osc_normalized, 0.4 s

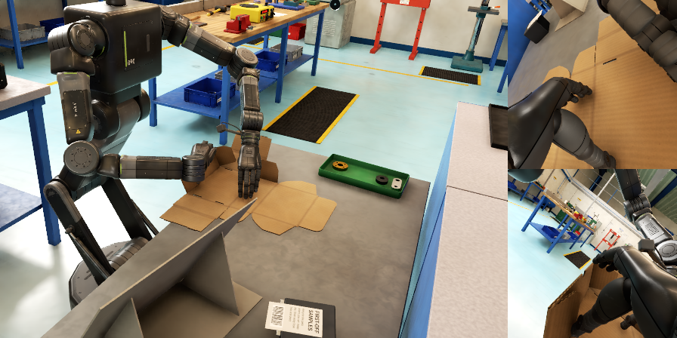R 309 -8 62, -20 58 -79, -26 75 61, 96, tips 13 -11 123, 21 105 124, 4 106 125, -13 107 122, -28 104 102. L 461 15 14, 2 -2 -100, -40 92 -3, 96, tips 16 14 122, 21 -106 124, 3 -111 124, -13 -107 121, -28 -102 104. Base. Camera 983 -1222 776, -33 83 -46, 91 40 8

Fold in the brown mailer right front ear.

[0.201, -0.139, 0.102, 0.002, -0.002, -0.250, -1.00, 0.014, -0.002, -0.003, 0.000, 0.000, 0.000, 0.000, 0.000, 0.000, 0.000, 0.000, 0.000, 0.000, 0.000, 0.000, 0.001, 0.002, 0.000, 0.000, 0.000, 0.000, -0.93, 0.000, 0.000, 0.000, 0.000, 0.000, 0.000, 0.007, 0.027, 0.003, 0.000, 0.000, 0.000, 0.000, 0.000, 0.000, 0.000, 0.000, 0.000]
